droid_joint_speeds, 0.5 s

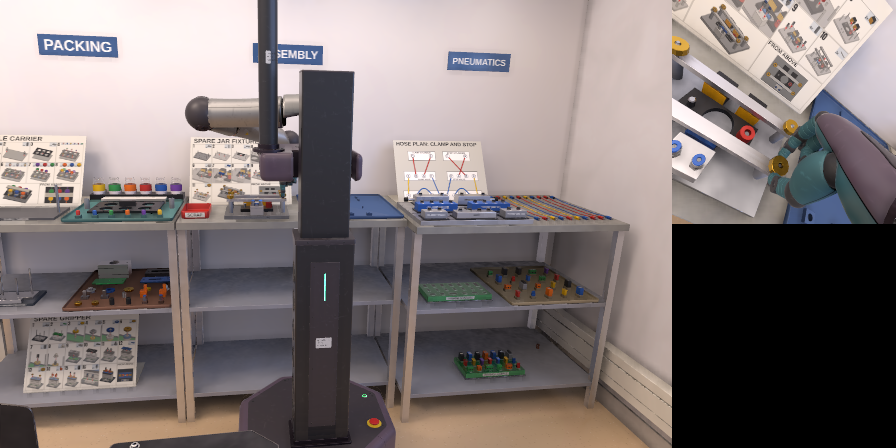R joints -82 93 -65 133 146 56 -70, 419 90 90, -1 1 -100, 100 -1 -1, 11, tips 17 30 124, 15 65 125, 7 45 63, -10 43 56, -22 42 51. Torso joints 837. Base. Camera -1489 188 472, 96 -15 -25, -15 -99 3

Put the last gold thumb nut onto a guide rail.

[0.00, 0.00, -0.01, 0.00, -0.01, 0.00, 0.00, 0.83, -0.002, -0.032, 0.007, -0.004, 0.031, 0.008, 0.000, 0.000, 0.000, 0.000, 0.000, 0.000, 0.000, 0.000, 0.000, 0.000, 0.000, 0.000, 0.000]
